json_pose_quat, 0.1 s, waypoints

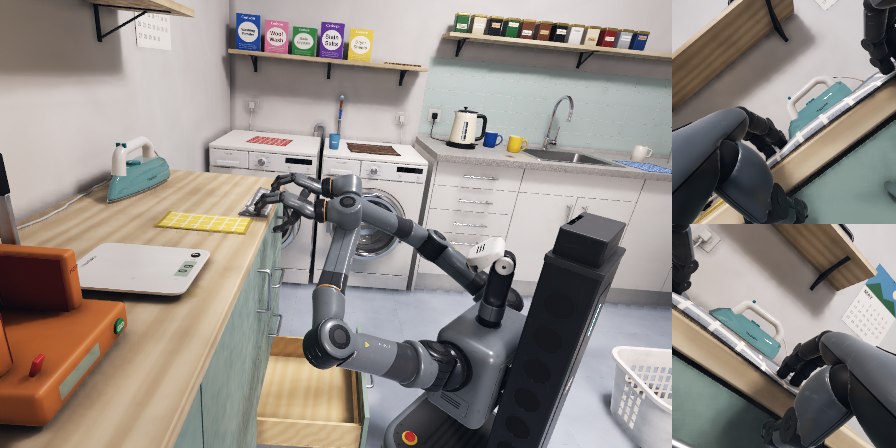R 686 226 890, 57 46 -68, 53 43 73, 49, tips 17 17 123, 27 82 125, 6 84 125, -15 77 121. L 569 358 887, 57 47 -67, -52 -42 -74, 58, tips 17 -14 124, 27 -87 125, 6 -90 125, -16 -81 122. Camera -252 971 1282, 63 -68 -36, -71 -70 9
{"right": {"position": [0.686, 0.226, 0.890], "rotation": [0.170, 0.394, 0.828, 0.361], "gripper": 0.049, "thumb": [0.017, 0.017, 0.123], "index": [0.027, 0.082, 0.125], "middle": [0.006, 0.084, 0.125], "ring": [-0.015, 0.077, 0.121]}, "left": {"position": [0.569, 0.358, 0.887], "rotation": [0.367, -0.827, 0.392, -0.170], "gripper": 0.058, "thumb": [0.017, -0.014, 0.124], "index": [0.027, -0.087, 0.125], "middle": [0.006, -0.090, 0.125], "ring": [-0.016, -0.081, 0.122]}}

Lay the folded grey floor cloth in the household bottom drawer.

{"right": {"position": [0.687, 0.226, 0.887], "rotation": [0.171, 0.396, 0.830, 0.353], "gripper": 0.045, "thumb": [0.017, 0.026, 0.123], "index": [0.027, 0.086, 0.125], "middle": [0.006, 0.088, 0.125], "ring": [-0.015, 0.068, 0.121]}, "left": {"position": [0.568, 0.355, 0.886], "rotation": [0.366, -0.827, 0.392, -0.169], "gripper": 0.051, "thumb": [0.017, -0.023, 0.124], "index": [0.027, -0.089, 0.125], "ring": [-0.015, -0.077, 0.121]}}
